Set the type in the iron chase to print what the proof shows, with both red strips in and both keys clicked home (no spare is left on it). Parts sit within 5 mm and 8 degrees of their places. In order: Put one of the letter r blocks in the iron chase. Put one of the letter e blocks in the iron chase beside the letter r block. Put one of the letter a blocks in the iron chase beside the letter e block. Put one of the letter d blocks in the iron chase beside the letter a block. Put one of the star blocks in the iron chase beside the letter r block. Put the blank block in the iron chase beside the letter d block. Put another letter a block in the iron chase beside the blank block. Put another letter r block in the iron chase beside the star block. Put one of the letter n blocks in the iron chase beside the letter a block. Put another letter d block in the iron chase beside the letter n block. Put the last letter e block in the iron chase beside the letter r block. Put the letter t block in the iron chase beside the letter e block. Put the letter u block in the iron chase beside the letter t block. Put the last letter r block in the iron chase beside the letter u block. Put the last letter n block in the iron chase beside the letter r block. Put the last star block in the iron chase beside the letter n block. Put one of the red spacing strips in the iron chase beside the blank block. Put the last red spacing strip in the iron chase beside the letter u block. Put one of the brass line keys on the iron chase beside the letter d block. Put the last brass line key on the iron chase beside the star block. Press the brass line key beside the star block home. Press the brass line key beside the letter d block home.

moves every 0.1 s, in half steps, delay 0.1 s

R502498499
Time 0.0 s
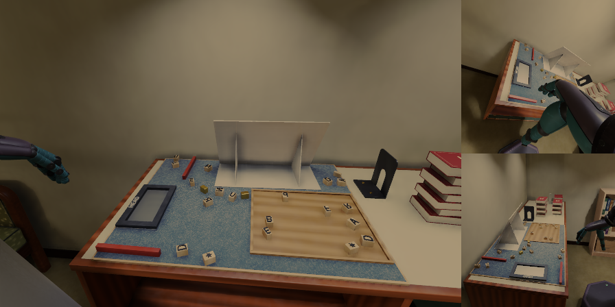C526 R402559339500600500547500588096t515488623i521606624m504606625r487607622l472604602e440457258

Rm500498500
Ri498500500m500481499r500489501l500498501
Ri496500500m500456485r500458494l502476507
Ri495500500m502444462r502436467l506446496
Rm502458456r503448447l507438468
Ri498500500m502481468r502475456l504461454
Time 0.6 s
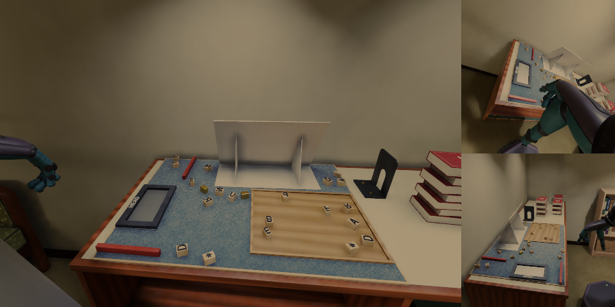C526 R402559339500600500547500588076t515488623i517605624m505553600r488551604l476564606e440457258

Rl502488462
Rm500499494l500500484
Rm500500495r500501495l501500495
Re503500508
Re509496518
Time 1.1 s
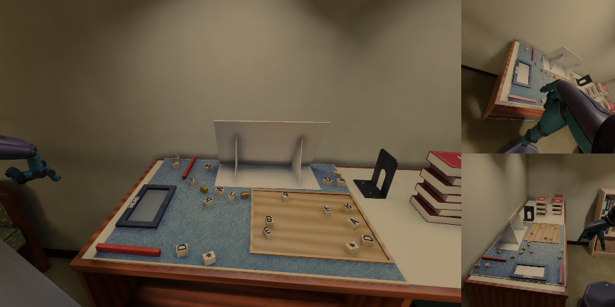C526 R402559339500600500547500588072t515488623i516605624m506543575r490540568l479538561e440457258

Rl500501499e516494525
hold
hold
hold
hold
